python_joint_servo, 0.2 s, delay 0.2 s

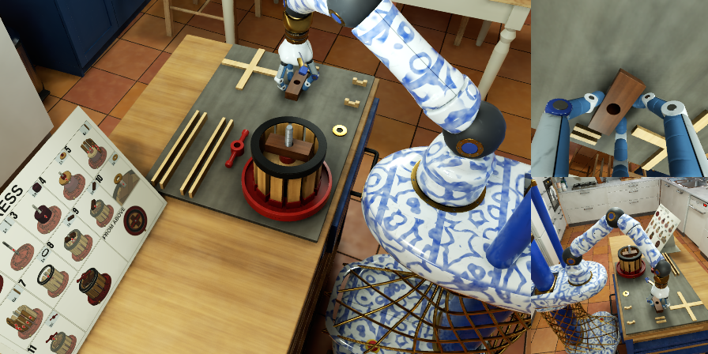R joints 2 49 -42 93 39 53 -59, 499 -251 30, 0 1 -100, 100 1 0, 39, tips 0 -33 146, 21 15 145, -20 15 145. Torso joints 595. Base. Camera 205 748 938, 22 -58 -79, -94 -35 0
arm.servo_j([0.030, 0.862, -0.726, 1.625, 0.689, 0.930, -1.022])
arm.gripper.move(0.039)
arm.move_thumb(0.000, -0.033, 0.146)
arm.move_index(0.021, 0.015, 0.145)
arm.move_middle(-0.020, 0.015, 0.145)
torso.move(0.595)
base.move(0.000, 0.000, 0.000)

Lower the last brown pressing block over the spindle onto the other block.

arm.servo_j([0.016, 0.825, -0.745, 1.622, 0.660, 0.965, -1.003])
arm.gripper.move(0.016)
arm.move_thumb(0.000, -0.013, 0.140)
arm.move_index(0.006, 0.003, 0.137)
arm.move_middle(-0.005, 0.003, 0.137)
